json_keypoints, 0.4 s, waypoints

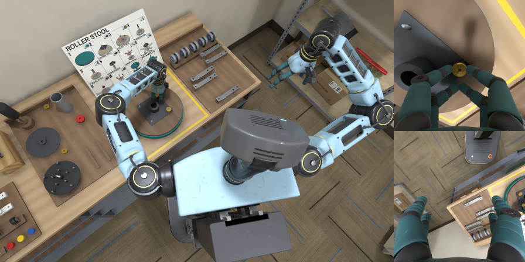R 376 -304 1192, 0 0 -100, 0 100 0, 112, tips 19 -66 131, 19 66 131, -19 66 131, -19 -66 131. L 559 176 849, 0 0 -100, 94 -34 0, 21, tips 18 18 131, 19 -19 131, -19 -7 128, -19 7 128. Base. Camera -24 165 1861, 33 -14 -93, -16 -98 9
{"right": {"points": [376.7, -304.1, 1311.6, 376.4, -369.7, 1191.5, 376.4, -238.0, 1191.7], "thumb": [18.6, -65.8, 131.2], "index": [18.6, 65.7, 131.2], "middle": [-18.6, 65.7, 131.2], "ring": [-18.6, -65.7, 131.2]}, "left": {"points": [558.6, 175.7, 968.5, 578.3, 168.9, 848.6, 539.8, 182.7, 848.4], "thumb": [18.3, 18.4, 130.9], "index": [18.6, -18.8, 131.0], "middle": [-18.6, -6.6, 127.7], "ring": [-18.6, 6.5, 127.7]}, "base": [0.0, 0.0, 0.000]}

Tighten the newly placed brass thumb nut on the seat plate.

{"right": {"points": [376.3, -303.8, 1311.7, 376.2, -369.5, 1191.7, 376.2, -237.8, 1191.8]}, "left": {"points": [572.2, 176.2, 968.9, 596.3, 187.3, 848.9, 548.2, 165.8, 848.9], "thumb": [18.3, 24.3, 131.0], "index": [18.6, -25.1, 131.0], "middle": [-18.6, -12.1, 128.3], "ring": [-18.6, 11.9, 128.2]}, "base": [0.2, 0.1, 0.000]}
